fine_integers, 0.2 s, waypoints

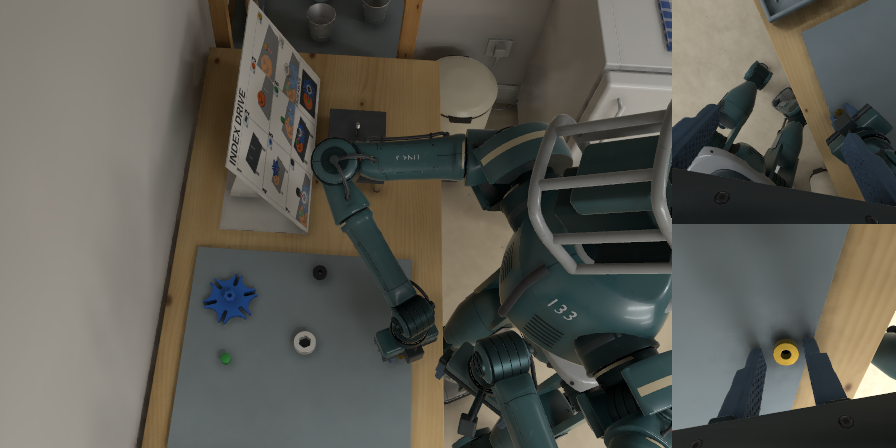R 296 -55 24, 0 0 -100, -100 -4 0, 35. L 273 117 289, 0 0 -100, 50 -87 0, 110. Base. Camera 606 316 1460, -18 -42 -89, -94 34 3
29589,-5519,2419,22671,-21718,-40,3462,27294,11671,28897,30313,8144,-49,11000,0,0,0

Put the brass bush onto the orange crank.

29587,-5525,2441,22666,-21740,-42,0,27296,11672,28892,30359,7951,-25,11000,1,-4,-4
